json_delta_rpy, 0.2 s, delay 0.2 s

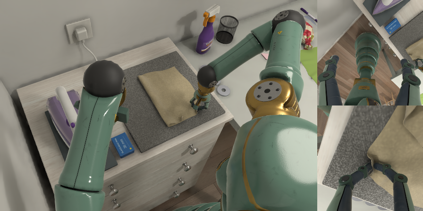R 184 -343 822, 0 0 -100, 99 -15 0, 0, tips 0 -1 96, 0 10 96. L 357 -17 1108, 0 0 -100, 0 -100 0, 83, tips 0 50 96, 0 -49 97. Camera 216 251 1642, 10 -56 -82, -96 -27 6

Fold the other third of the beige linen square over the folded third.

{"right": {"position": {"x": 11.4, "y": 0.7, "z": 11.5}, "rotation": {"roll": 0.2, "pitch": -0.4, "yaw": 7.7}}}
